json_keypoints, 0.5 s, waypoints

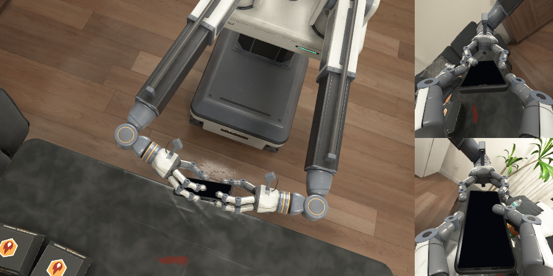R 757 -72 724, 18 97 -16, 75 -3 66, 62, tips 0 -44 145, 12 23 145, -12 47 146. L 754 -9 733, 11 -98 -17, -75 3 -67, 74, tips 0 48 146, 12 -39 147, -12 -47 147. Camera 1044 -77 1692, -40 -2 -91, -32 94 12
{"right": {"points": [735.3, -188.4, 743.7, 726.5, -70.7, 697.5, 788.3, -73.5, 751.2], "thumb": [0.0, -44.2, 145.1], "index": [11.5, 23.0, 144.6], "middle": [-11.5, 46.5, 146.4]}, "left": {"points": [740.2, 108.8, 753.2, 718.5, -7.2, 701.3, 788.8, -10.1, 764.1], "thumb": [0.0, 48.1, 145.9], "index": [11.5, -39.1, 146.6], "middle": [-11.5, -47.5, 146.6]}}

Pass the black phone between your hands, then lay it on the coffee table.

{"right": {"points": [735.2, -188.4, 744.1, 732.1, -70.8, 702.8, 782.8, -73.2, 746.9], "thumb": [0.0, -28.1, 143.3], "index": [11.5, 23.6, 144.6], "middle": [-11.5, 26.9, 144.4]}, "left": {"points": [739.7, 109.1, 753.1, 739.1, -7.8, 720.0, 767.3, -8.9, 745.2], "thumb": [0.0, 16.9, 140.2], "index": [11.5, -14.9, 141.6], "middle": [-11.5, -18.7, 142.4]}}
